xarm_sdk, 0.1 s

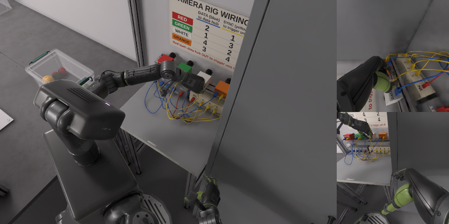R 312 -145 136, -14 61 -78, 98 22 0, 96, tips 15 -12 123, 21 106 124, 4 106 125, -13 107 122, -28 104 102. L 594 235 183, 57 24 -79, -39 92 0, 7, tips 15 -31 124, 15 -63 126, 6 -43 74, -10 -40 66, -21 -39 60. Base. Camera 61 -356 1085, 30 50 -81, 85 -53 -1
right.set_servo_cartesian([311.6, -144.7, 135.6, -179.7, -38.8, 102.3])
right.set_gripper_position(850)
right.move_thumb(15.0, -12.0, 123.1)
right.move_index(21.1, 105.7, 124.2)
right.move_middle(4.0, 106.2, 125.3)
right.move_ring(-12.5, 106.7, 121.6)
right.move_little(-28.1, 104.4, 102.2)
left.set_servo_cartesian([593.7, 235.4, 182.5, -179.7, 37.8, -156.8])
left.set_gripper_position(65)
left.move_thumb(15.1, -30.8, 124.5)
left.move_index(15.1, -62.9, 125.8)
left.move_middle(6.4, -43.3, 74.3)
left.move_ring(-9.7, -40.2, 66.3)
left.move_little(-21.2, -39.3, 60.0)
base.move(0.0, 0.0, 0.0)

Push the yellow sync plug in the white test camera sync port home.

right.set_servo_cartesian([311.8, -145.0, 135.5, -179.6, -38.8, 102.3])
left.set_servo_cartesian([595.3, 236.5, 177.4, -179.7, 37.8, -156.8])
left.set_gripper_position(70)
left.move_thumb(14.7, -30.0, 124.9)
left.move_index(15.0, -63.3, 125.9)
left.move_middle(6.4, -43.3, 74.4)
left.move_ring(-9.7, -40.2, 66.4)
left.move_little(-21.0, -39.3, 60.1)
